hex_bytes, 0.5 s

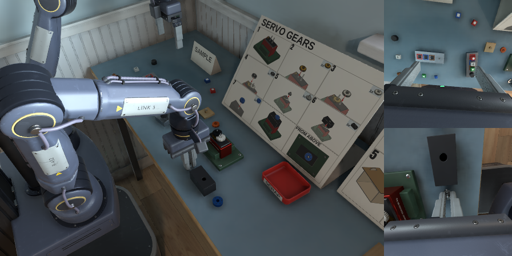R -58 640 536, 0 100 0, -86 0 -51, 9. L -108 454 901, 0 100 0, 53 0 -85, 110. Base. Camera 662, -6 69 72, 100 8 0

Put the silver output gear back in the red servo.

7FB80367B800800800F10800800800800800800000800800800
